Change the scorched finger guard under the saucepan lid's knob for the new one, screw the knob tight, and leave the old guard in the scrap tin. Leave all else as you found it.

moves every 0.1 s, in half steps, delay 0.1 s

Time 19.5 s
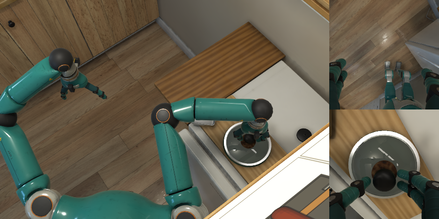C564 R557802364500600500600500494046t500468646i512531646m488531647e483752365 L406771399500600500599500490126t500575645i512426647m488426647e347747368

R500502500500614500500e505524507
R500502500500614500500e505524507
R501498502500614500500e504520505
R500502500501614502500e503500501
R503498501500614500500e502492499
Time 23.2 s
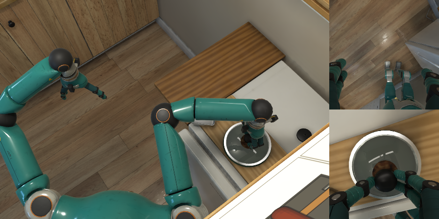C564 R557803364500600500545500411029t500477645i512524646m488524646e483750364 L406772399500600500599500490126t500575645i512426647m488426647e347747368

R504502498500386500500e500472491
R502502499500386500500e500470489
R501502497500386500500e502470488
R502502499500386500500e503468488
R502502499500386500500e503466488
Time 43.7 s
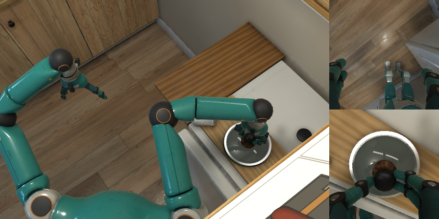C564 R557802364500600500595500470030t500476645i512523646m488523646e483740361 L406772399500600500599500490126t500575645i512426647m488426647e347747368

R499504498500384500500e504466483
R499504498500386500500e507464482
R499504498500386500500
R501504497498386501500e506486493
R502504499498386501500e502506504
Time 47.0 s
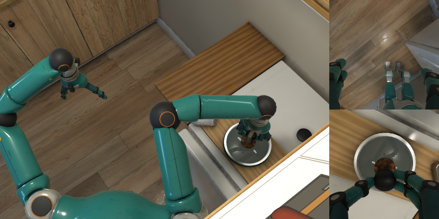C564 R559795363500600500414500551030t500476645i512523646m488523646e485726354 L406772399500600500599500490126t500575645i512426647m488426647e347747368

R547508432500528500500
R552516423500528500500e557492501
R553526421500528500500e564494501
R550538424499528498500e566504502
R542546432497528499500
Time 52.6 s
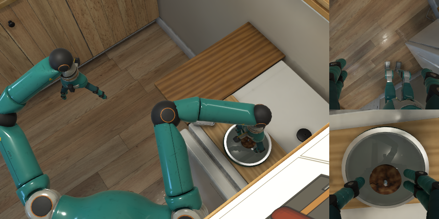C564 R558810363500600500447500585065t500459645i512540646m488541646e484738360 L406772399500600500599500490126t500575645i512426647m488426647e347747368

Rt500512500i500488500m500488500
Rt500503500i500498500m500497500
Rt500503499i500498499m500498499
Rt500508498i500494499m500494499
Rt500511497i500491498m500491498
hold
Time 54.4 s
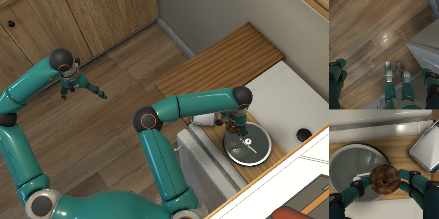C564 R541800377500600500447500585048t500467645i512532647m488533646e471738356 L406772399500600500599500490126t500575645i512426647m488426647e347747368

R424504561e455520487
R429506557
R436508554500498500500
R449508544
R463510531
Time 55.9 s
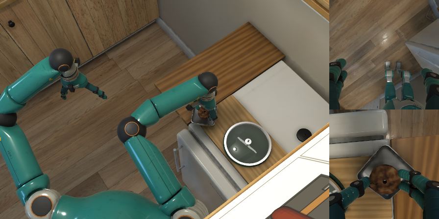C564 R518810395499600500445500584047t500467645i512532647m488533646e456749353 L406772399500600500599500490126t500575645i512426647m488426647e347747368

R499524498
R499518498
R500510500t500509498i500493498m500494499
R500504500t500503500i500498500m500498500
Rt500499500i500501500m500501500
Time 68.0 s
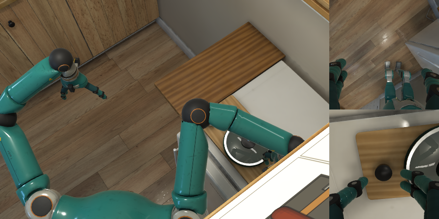C564 R578803333500600500447500585056t500463646i512536646m488536647e508729356 L406772399500600500599500490126t500575645i512426647m488426647e347747368

R506538498
R502538499t500503500i500497500m500497500
R500530500t500505500m500496500
R500520500t500503500m500497500
R500510500t500506499i500496499m500495499
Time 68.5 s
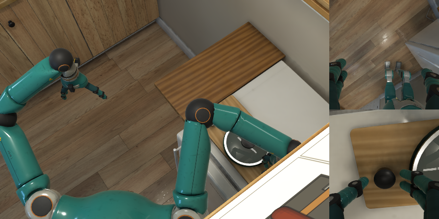C564 R578812333500600500447500585052t500465646i512534646m488534647e511732358 L406772399500600500599500490126t500575645i512426647m488426647e347747368

R500504500t500499500i500499500m500499500
Rt500499500
Rt500504500i500497500m500497500
Rt500512500i500489500m500488500
Ri500488500
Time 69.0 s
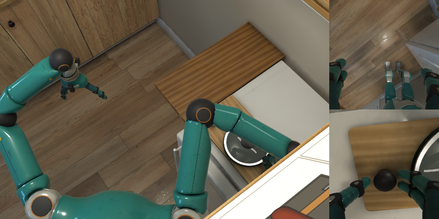C564 R578813333500600500447500585045t500469645i512531646m488531646e511733358 L406772399500600500599500490126t500575645i512426647m488426647e347747368

Rt500501500i500496500m500497500
Rt500507498i500496499m500495499
Rt500518493i500489496m500488496
Rt500528488i500481494m500480493
Ri500481493
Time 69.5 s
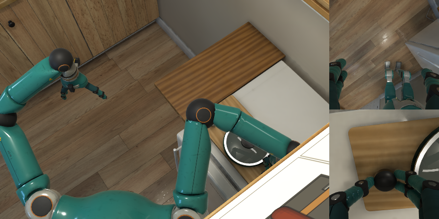C564 R578813333500600500447500585031t500476645i512525646m488524647e511733358 L406772399500600500599500490126t500575645i512426647m488426647e347747368

Rt500526489i500479493m500478492
hold
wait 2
R498482501500496500500
R497464503500492500500
R487450516500484500500
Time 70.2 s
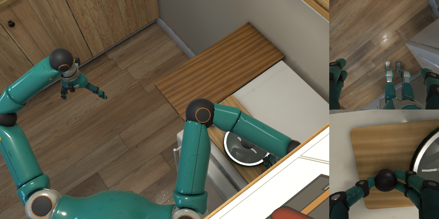C564 R578810333500600500446500584030t500477644i512524646m488524646e511732358 L406772399500600500599500490126t500575645i512426647m488426647e347747368

R478446534500478500500e456472489
R463450555500474500500e440478491
R452456571500474500500e430488495
R446466578498474501500e429498496
R445476578498474501500
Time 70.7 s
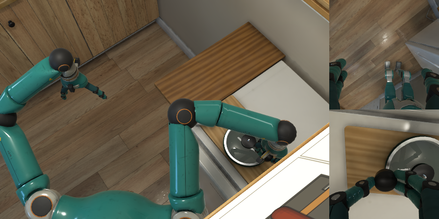C564 R569798346500600500429500571030t500477644i512524646m488524646e498727356 L406772399500600500599500490126t500575645i512426647m488426647e347747368

R449492574500474500500
R456502565503476501500
R470516546501476502500
R482522529501476502500
R493516514500484500500
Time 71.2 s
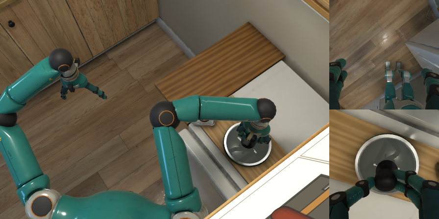C564 R558798363500600499415500552030t500477644i512524646m488524646e484730356 L406772399500600500599500490126t500575645i512426647m488426647e347747368

hold
hold
hold
R502502499
R504506500
R504508500
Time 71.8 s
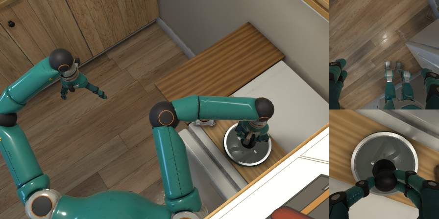C564 R558800364500600500412500548030t500477644i512524646m488524646e484730356 L406772399500600500599500490126t500575645i512426647m488426647e347747368

R502508499
R500508500
R500508500
R500508500
R502508499
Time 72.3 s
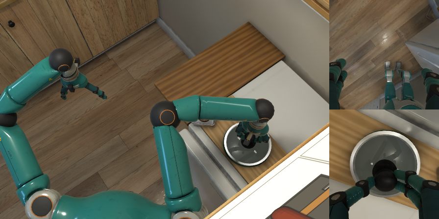C564 R558802364500600500412500548030t500477645i512524646m488524646e485731357 L406772399500600500599500490126t500575645i512426647m488426647e347747368

hold
hold
hold
R500504500500546500500e497512508
R500504500500592500500e494528516
R500506500500612500500e493538518
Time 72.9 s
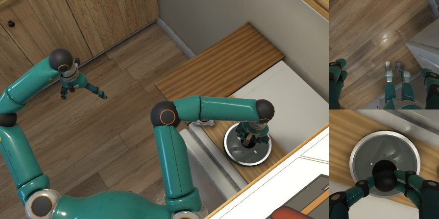C564 R558802364500600500419500558030t500477645i512524646m488524646e485732357 L406772399500600500599500490126t500575645i512426647m488426647e347747368

R500504500499614498500e493540518
R500504500499616498500e494540516
R503504501500616500500e497538514
R500504500500614500500e499536513
R500504500500614500500e499534513
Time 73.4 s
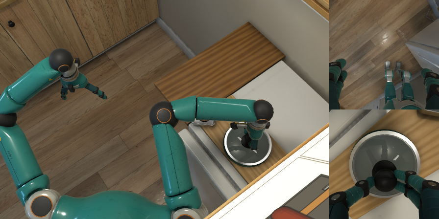C564 R558802363500600501509499600030t500477645i512524646m488524646e483741361 L406772399500600500599500490126t500575645i512426647m488426647e347748368

R501504502500614500500e501534513
R501504502498614501500e503534512
R502504499501614502500e507530510
R502504499501614502500e504528509
R502504499500616500500e504532509
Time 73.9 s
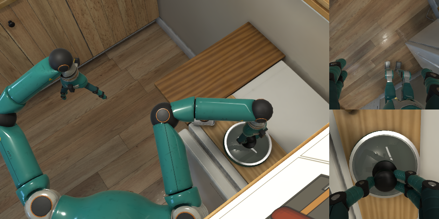C564 R558802363500600501590499543029t500477645i512524646m488524646e483750364 L406772399500600500599500490126t500575645i512426647m488426647e347747368

R502504499498614501500e501530508
R502504499500614500500e505524507
R502504499501616502500e506524508
R502504499501614502500e507522506
R501504497500614500500e503508503
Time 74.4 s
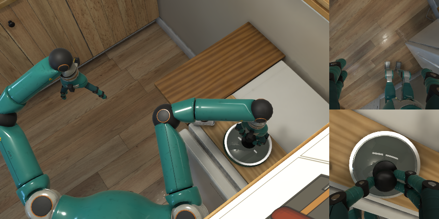C564 R558802364501600501582500443029t500477645i512524646m488524646e484756366 L406771399500600500599500490126t500575645i512426647m488426647e347747368

R503504497500614500500e500496500
R503506497501614502500e503504503
R501506497501614502500e505510502
R501506497498614501500e500496500
R501506497500614500500e500498500
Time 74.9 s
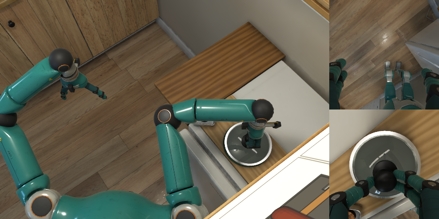C564 R558802364501600500493501400029t500477645i512524646m488523646e485758367 L406772399500600500599500490126t500575645i512426647m488426647e347747368

R501504497500614500500e503514503
R501504497501614502500e507524506
R501504497501606502500t500520493i500485495m500484495e504520505
R499502498500568500500t500507498i500495499m500494499e505512502
R499502498500526500500t500499500i500501500m500501500
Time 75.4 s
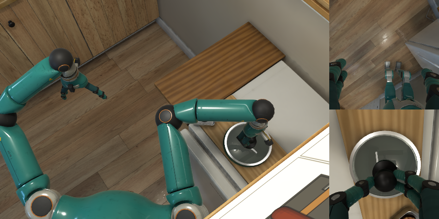C564 R558802364500600500411500454030t500477645i512524646m488523646e486760367 L406772399500600500599500490126t500575645i512426647m488426647e347747368

R500502500t500498500i500502500m500502500
R500500500500492500500t500497500i500503500m500503500e499490498
R498498501500452500500t500496500i500504500m500504500e491462493
R499498503500408500500t500494500i500505500m500505500e491452489
R498498501500386500500e493462490
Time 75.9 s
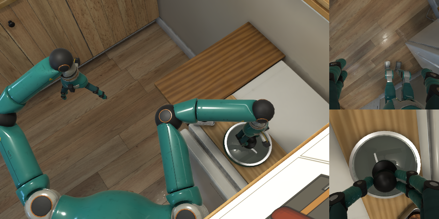C564 R558802364500600500412500452037t500473645i512527646m488527646e485757367 L406772399500600500599500490126t500575645i512426647m488426647e347747368

R500500500499382498500e494472492
R500498500499382498500e494474492
R498496501500382500500e496470491
R498500501500382500500e498472490
R498498501500382500500e497480493
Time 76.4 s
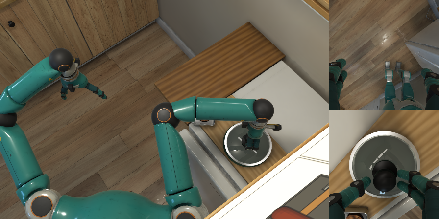C564 R558802364500600500500500400046t500468645i512531646m488531646e483749364 L406772399500600500599500490126t500575645i512426647m488426647e347747368

R499500498500382500500
R500500500500382500500
R501502497500382500500e500470489
R501500497500382500500e501464487
R499500498500382500500e500464485
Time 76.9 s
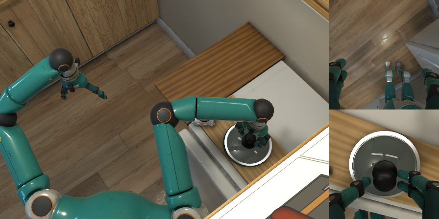C564 R558802363500600500589500454046t500468645i512531646m488531646e483742362 L406772399500600500599500490126t500575645i512426647m488426647e347747368

R500500500500382500500e502464484
R500500500500382500500e503462481
R500500500500382500500e505460481
R500500500500382500500e507462480
R502498499500382500500e508460477
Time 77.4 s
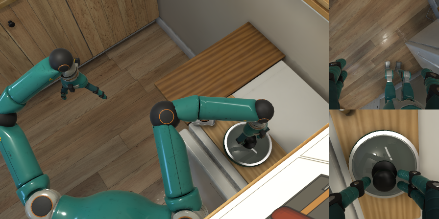C564 R558802363500600500582500557046t500468645i512531646m488531646e484732357 L406772399500600500599500490126t500575645i512426647m488426647e347747368

R502500499500384500500e510464478
R500498500500386500500e506474484
R500500500500388500500e501492497
R500500500500388500500e497504503
R500502500500388500500e498502501
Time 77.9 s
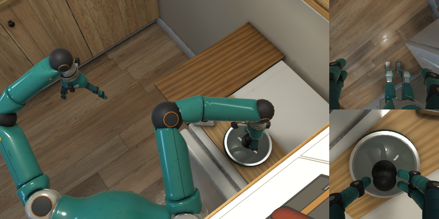C564 R558802363500600500490500600046t500468645i512531646m488531646e486725353 L406772399500600500599500490126t500575645i512426647m488426647e347747368

R500502500500388500500e498502501
R502500499500386500500
R503500501500386500500t500501500m500499500
R501498502500416500500t500509500i500491500m500491500
R500498500500462500500t500511500i500489500m500489500e498496496
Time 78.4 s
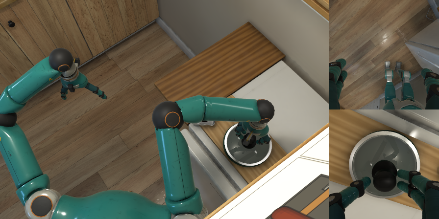C564 R558802364500600500409500542046t500468645i512531646m488531646e488722351 L406772399500600500599500490126t500575645i512426647m488426647e347747368

R500500500t500508500i500493500m500493500e493508505
Rt500507498i500496499m500495499
Rt500517493i500489496m500488496
Rt500526488i500481493m500481493
Rm500481493
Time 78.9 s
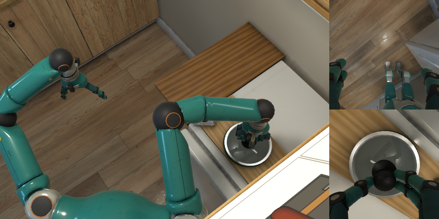C564 R558802364500600500403500526032t500475645i512525646m488524646e488722351 L406772399500600500599500490126t500575645i512426647m488426647e347747368

Rt500526489i500479493m500479493
hold
hold
R498502501500548500500e486530519
R498506501500598500500e477562538
R500506500499616498500
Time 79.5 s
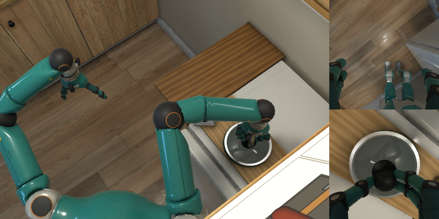C564 R558802364499600500408500538030t500476645i512524646m488523646e487724353 L406772399500600500599500490126t500575645i512426647m488426647e347747368

R500506500500618500500
R500506500500620500500
R498506501500620500500e493538518
R498506501500618500500e496534515
R499508503500618500500e497536514
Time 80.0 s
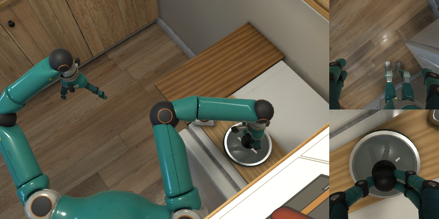C564 R558802363500600500490500600030t500476645i512524646m488523646e483738360 L406772399500600500599500490126t500575645i512426647m488426647e347747368

R499508503500618500500e497540514
R501506502501620502500e497538514
R501508502501620502500e502526510
R501508502500620500500e501520506
R501508502500620500500e501524508
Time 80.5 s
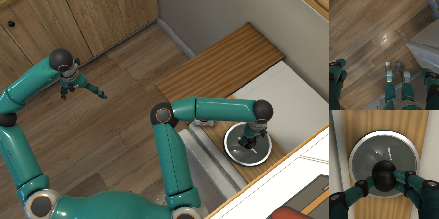C564 R558802363500600501583499555030t500476645i512524646m488523646e483746363 L406772399500600500599500490126t500575645i512426647m488426647e347747368

R501508502501618502500e502530510
R501508502501618502500e502532510
R501508502498620501500e504532509
R503508501498620501500e506528508
R503508501501620502500
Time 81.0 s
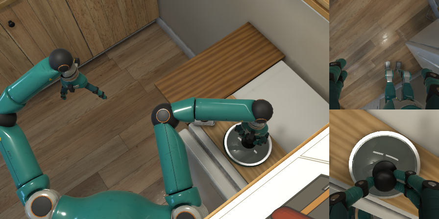C564 R558802363501600500587500452030t500476644i512524646m488523646e483752365 L406772399500600500599500490126t500575645i512426647m488426647e347747368

R503508501500618500500
R502508499500618500500e505528507
R502508499500620500500e503514503
R502508499501620502500e503510503
R502508499501618502500e500494500
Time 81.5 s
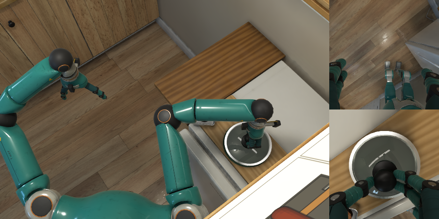C564 R558802364501600500498500400030t500476645i512524646m488523646e484758367 L406772399500600500599500490126t500575645i512426647m488426647e347747368

R502508499500620500500e499494498
R502508499500620500500e501508502
R502506499500612500500t500520493i500485496m500484495e502518504
R500506500500570500500t500507498i500495499m500494499
R500504500500528500500t500499500i500501500m500501500
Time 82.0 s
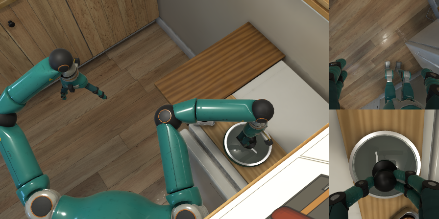C564 R558802364500600500411500454030t500476645i512524646m488523646e485759367 L406772399500600500599500490126t500575645i512426647m488426647e347747368

Rt500498500i500502500m500502500
R501502502500492500500t500497500i500503500m500503500
R501500502500452500500t500496500i500504500m500504500
R500500500500408500500t500495500i500505500m500505500
R499500498500386500500e494476496
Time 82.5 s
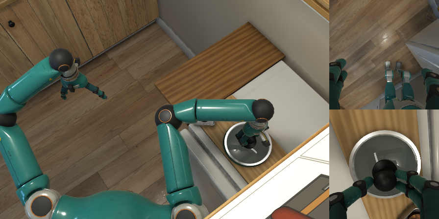C564 R558802364500600500412500452038t500472645i512527646m488527646e485759367 L406772399500600500599500490126t500575645i512426647m488426647e347747368

R500500500500382500500e492470492
R498500501500382500500e494468492
R498502501500382500500t500499501i500500501e495476493
R500498500500382500500e492474492
R499500498500382500500e496472491
